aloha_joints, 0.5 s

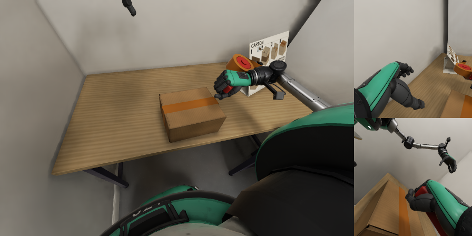R joints -21 64 27 102 139 -74 -88, 388 -324 992, 26 55 -80, 16 79 59, 0, tips 38 66 101, 20 35 74, 5 33 72, -9 31 67, -23 37 54. L joints 100 13 -63 65 93 -60 17, 588 -117 1252, -6 -50 -86, -75 60 -29, 85, tips 15 3 124, 21 -97 125, 4 -97 125, -12 -97 122, -27 -96 106. Torso joints 278. Base. Camera 111 -31 1324, 54 -26 -80, -39 -92 3
[1.744, 0.229, -1.095, 1.133, 1.624, -1.040, 0.295, 0.88, 0.015, 0.003, 0.124, 0.021, -0.097, 0.125, 0.004, -0.097, 0.125, -0.012, -0.097, 0.122, -0.027, -0.096, 0.106, -0.370, 1.108, 0.472, 1.788, 2.420, -1.284, -1.543, 0.00, 0.038, 0.066, 0.101, 0.020, 0.035, 0.074, 0.005, 0.033, 0.072, -0.009, 0.031, 0.067, -0.023, 0.037, 0.054, 0.278, 0.000, 0.000, 0.000]

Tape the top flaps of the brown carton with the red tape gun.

[1.745, 0.230, -1.095, 1.135, 1.624, -1.040, 0.295, 0.88, 0.015, 0.003, 0.124, 0.021, -0.097, 0.125, 0.004, -0.097, 0.125, -0.012, -0.097, 0.122, -0.028, -0.098, 0.106, -0.605, 1.026, 0.673, 1.726, 2.282, -1.607, -1.662, 0.00, 0.034, 0.072, 0.098, 0.021, 0.042, 0.052, 0.005, 0.042, 0.054, -0.010, 0.042, 0.045, -0.022, 0.037, 0.054, 0.278, 0.000, 0.000, 0.000]
